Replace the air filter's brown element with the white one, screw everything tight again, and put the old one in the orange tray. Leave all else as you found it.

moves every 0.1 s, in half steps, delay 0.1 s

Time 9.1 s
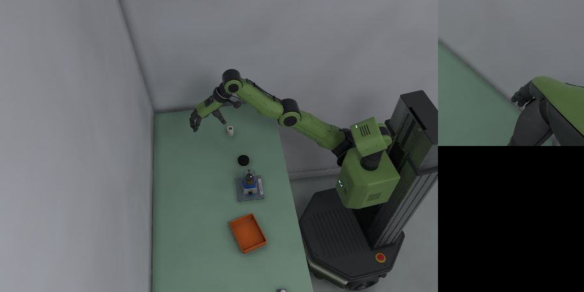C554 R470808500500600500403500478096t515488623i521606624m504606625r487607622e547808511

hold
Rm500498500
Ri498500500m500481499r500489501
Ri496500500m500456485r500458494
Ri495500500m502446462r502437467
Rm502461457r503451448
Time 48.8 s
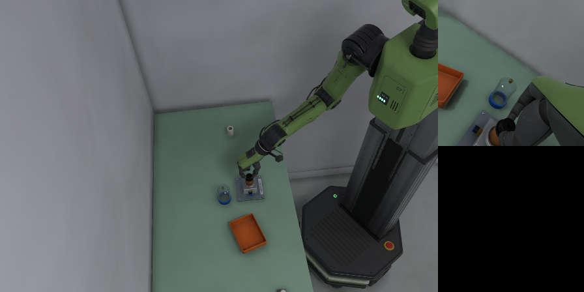C554 R506845464501600495402500479009t516529624i515562626m507544566r490541558e586798520

R503500495518470505500
R505500495519470507500m500501498r500501499
R505500495517470508500
R505500496517470508500
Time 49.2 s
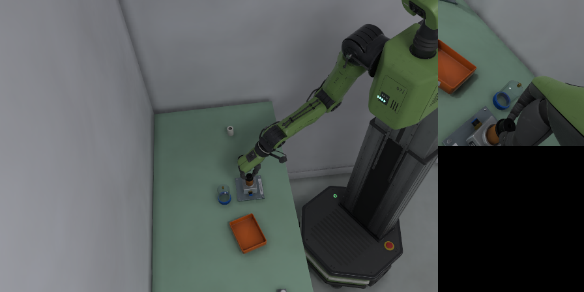C554 R506845463496600509409500458009t516529624i515562626m507545564r490542556e586799519

R505500496517470508500
R505500496515470510500
R505500496515470510500
R506500498514470513500
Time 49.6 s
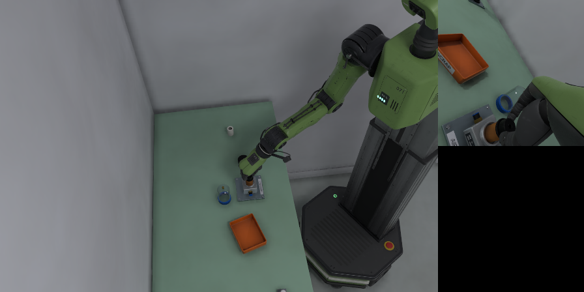C554 R507845463484597519422500437009t516529624i515562626m507545563r490542556e588799518

R506502498513474511500
R506500498508484508500
R504500499
hold
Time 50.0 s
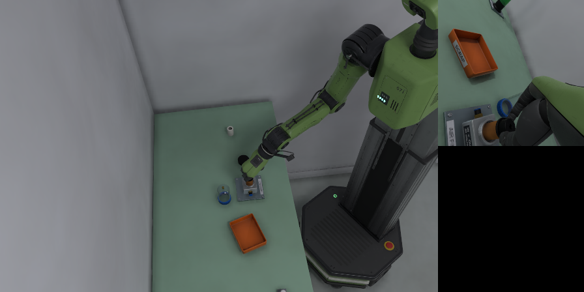C554 R507845463476594523431500428009t516529624i515562626m507545563r490542556e589799518

hold
Rt500518494i503480492r500501500
R502500499t500506498i501493498r500501500
Rt500499500i500501500r500499500
R502500499500500500500t500498500i500502500r500499500
Rt500497500i500502500
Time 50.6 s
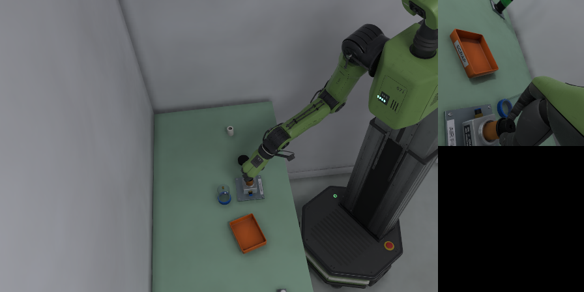C554 R507845463476594523431500428013t515527624i515565626m507545563r490542556e589799518

Rt501496500i500503500
Rt500489500i500513499m500498503r500499504
Rt500488500i500515499m500499504r500498506
Ri500511499m500498508r500499507
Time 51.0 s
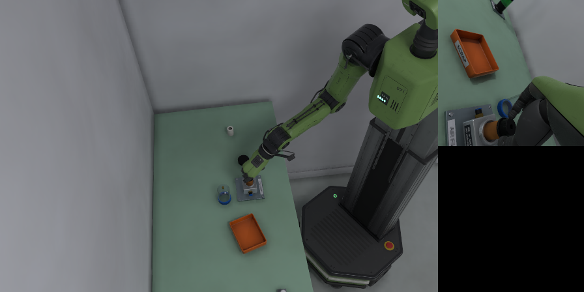C554 R507845463476594523431500428027t515518624i515577625m507544566r490541560e589799518

Ri500504500m500500506r500500505
Rm500500506r500500504
hold
R500500500499502498500
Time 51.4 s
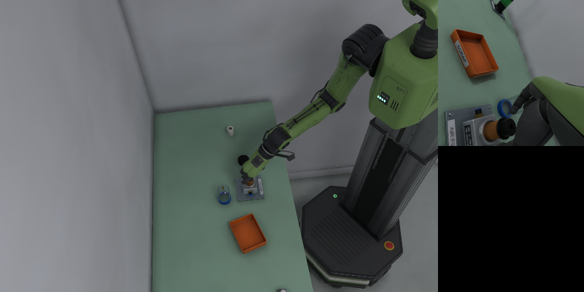C554 R507845463476594523431500428033t515514624i515581625m507543574r490540566e589799518

R498500501495512495500
R496500501489522491500
R496498501487528489500
R496498501486528487500
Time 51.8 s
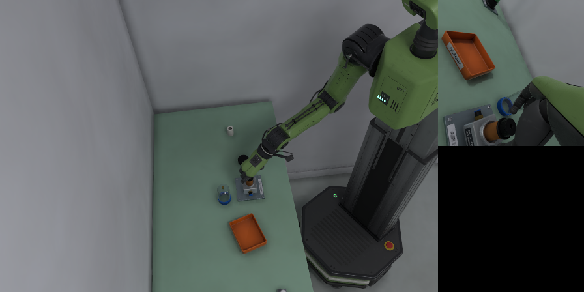C554 R507845463484597519422500438033t515513624i515581625m507543574r490540566e588799518

R497498503487528489500
R497500503485528490500
R497500505485528492500
R497498505483528492500
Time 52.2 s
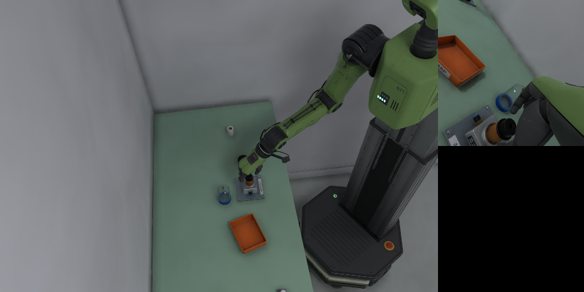C554 R507845463495599511411500455033t515513624i515581625m507543574r490540566e586799518

R499498504483528492500
R502500506484528494500
R516500519489518497500
R529500529496508499500
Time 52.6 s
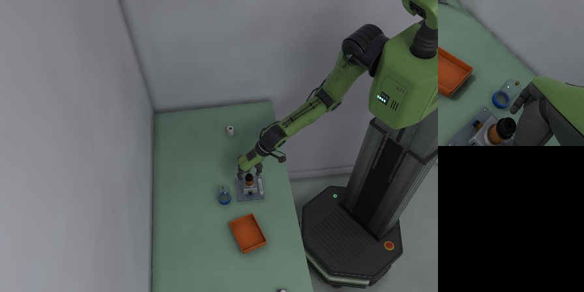C554 R508845465500600500404500472033t515513624i515581625m507543574r490540566e587798521

R530500517500498500500
R521500494500492500500
R517500479500492500500
R516500477500492500500i502494500
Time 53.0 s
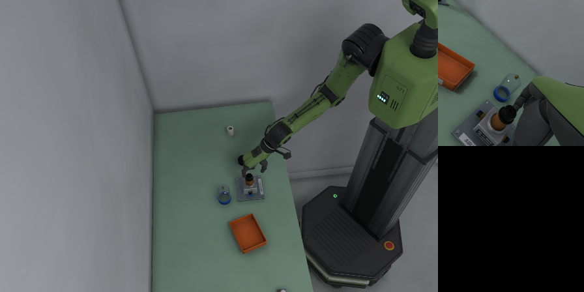C554 R512845466500600500405500470037t515513624i513588625m507543574r490540566e590798524

R521500480500490500500i503490501
R529500484502490499500i503488500
R536500496502492499500i502487500
R540502510500494500500i500489500
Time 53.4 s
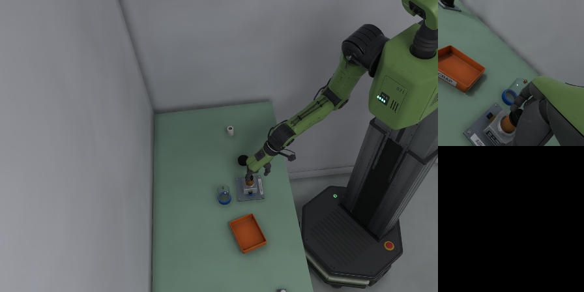C554 R517845463500600500407500464032t515513624i516578625m507543574r490540566e594798522

R530502525500500500500i499499500
R515500537500506500500i499504500
R492500540500512500500i499505500
R474500532500514500500
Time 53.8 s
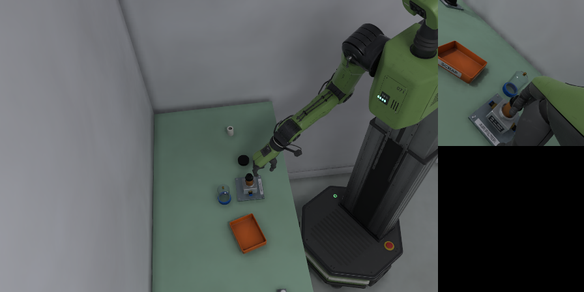C554 R521845469500600500406500467032t515514624i515579625m507543574r490540566e597796530

R461502517500514500500
R456500500500512500500
R462498484
R476498473502498499500
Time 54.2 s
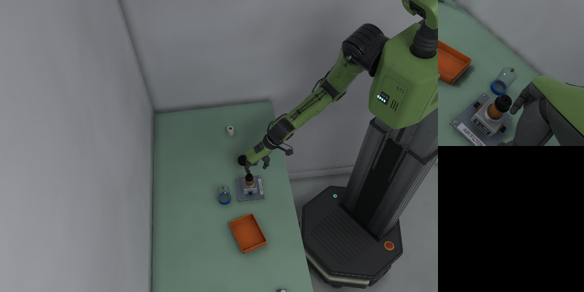C554 R512845470500600500403500475033t515514624i515580625m507543574r490540566e590796528

R494500472500492500500
R508498475500490500500
R514498477500490500500
R516500477500492500500
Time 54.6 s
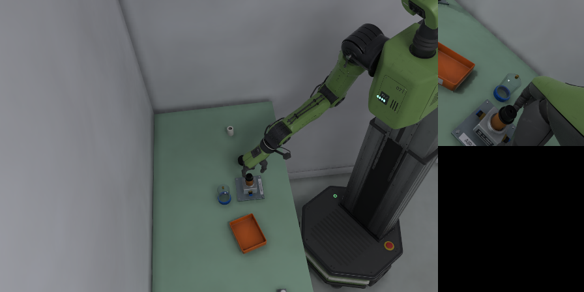C554 R512845466500600500405500469037t515514624i513587625m507543574r490540566e590798523

R508500475500494500500i503491500
R495500476i503489500
R474500495500504500500i502490500
R460500511500512500500i500498500
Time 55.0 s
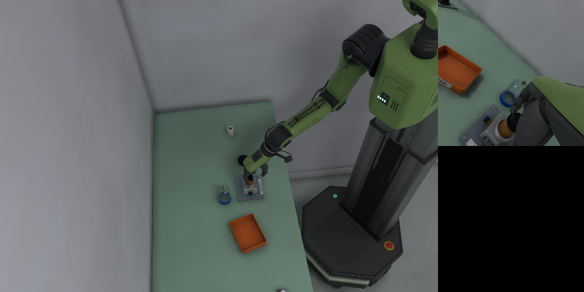C554 R511845462500600500405500468032t516513624i516577625m507543574r490540566e589799519

R468500513i499502500
Ri499503500
R500498500
Ri500501500
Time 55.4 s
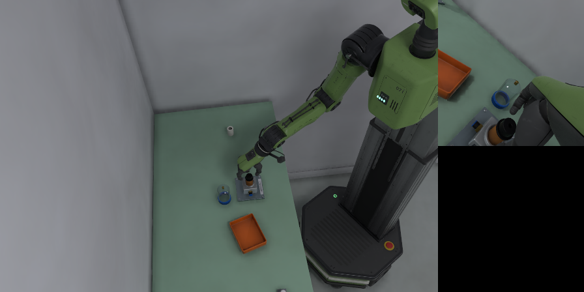C554 R507845463500600500404500472033t515514624i515579625m507543574r490540566e585798520

hold
hold
R516500519500502500500
R531500531
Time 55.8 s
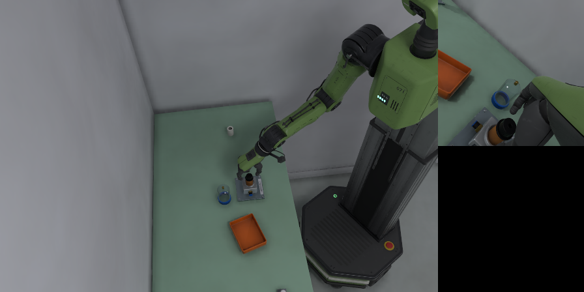C554 R508845465500600500404500472033t515514624i515580625m507543574r490540566e586798521

R534498518498498501500
R523498494498494501500
R517500479500492500500
R516500475500492500500i502493500
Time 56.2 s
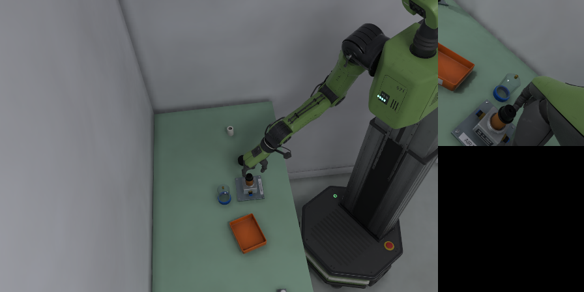C554 R512845466500600500405500470037t515514624i513588625m507543574r490540566e590798524

R521500480500492500500i502490501
R526500489500492500500i502488501
R528500503i502486500
R527502513i501486500
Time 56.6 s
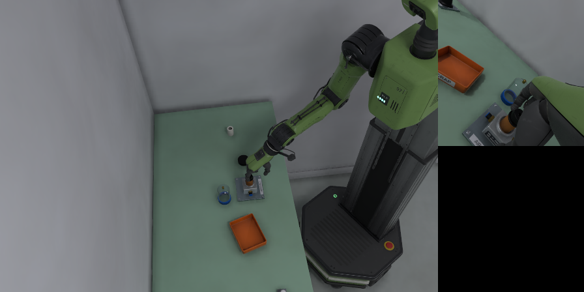C554 R516844463499600499406499465035t515513624i517584626m507543574r490540566e594798523

R519502524501502498500i499488499
R508500527500506500500
R494500524500508500500i499504500
R486500518500508500500i499507500
